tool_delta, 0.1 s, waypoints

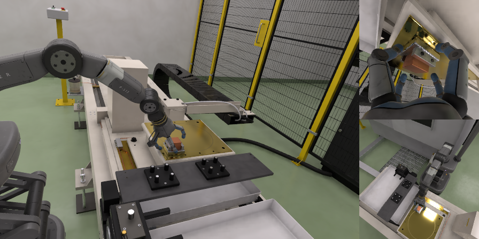R 34 465 774, 42 84 34, -36 -19 91, 84, tips 0 -49 123, 50 0 123, 0 49 123, -51 0 123. Camera 785, 6 42 90, 99 -14 0

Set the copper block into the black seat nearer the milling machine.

R500500500501500501502t500500500i500500500m500502500r502500500
